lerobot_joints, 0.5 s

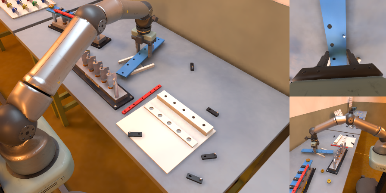R joints -15 61 6 54 -6 65 4, 701 208 29, 0 0 -100, 28 -96 0, 56. Torso joints 530. Camera 24 -569 782, 46 52 -72, 75 -66 -1
{"j1.pos": -14.9, "j2.pos": 61.2, "j3.pos": 5.8, "j4.pos": 54.1, "j5.pos": -5.6, "j6.pos": 64.8, "j7.pos": 4.0, "grip.pos": 51, "t1.pos": 530.3}

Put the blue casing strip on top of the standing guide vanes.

{"j1.pos": -14.9, "j2.pos": 59.7, "j3.pos": 5.9, "j4.pos": 53.5, "j5.pos": -5.5, "j6.pos": 66.9, "j7.pos": 4.0, "grip.pos": 42, "t1.pos": 530.5}
